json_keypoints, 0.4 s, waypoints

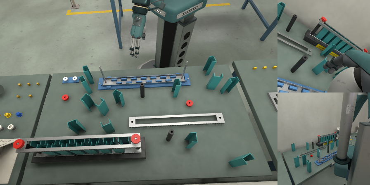R 369 236 231, 0 0 -100, 82 57 0, 96, tips 15 -12 123, 23 105 124, 5 106 125. Base. Camera 676 716 773, -26 -43 -86, -82 57 -4
{"arm": {"points": [369.4, 235.6, 350.6, 321.2, 203.3, 230.6, 416.7, 269.2, 230.6], "thumb": [15.1, -12.0, 123.1], "index": [23.0, 105.5, 124.3], "middle": [5.4, 106.3, 125.3]}, "base": [0.0, 0.0, 0.000]}

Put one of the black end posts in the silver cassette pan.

{"arm": {"points": [380.2, 254.0, 338.5, 336.7, 223.1, 218.6, 422.8, 286.0, 218.5], "thumb": [15.1, -1.0, 124.1], "index": [23.7, 90.4, 125.4], "middle": [6.1, 94.3, 125.3]}, "base": [-0.1, 0.0, -0.001]}
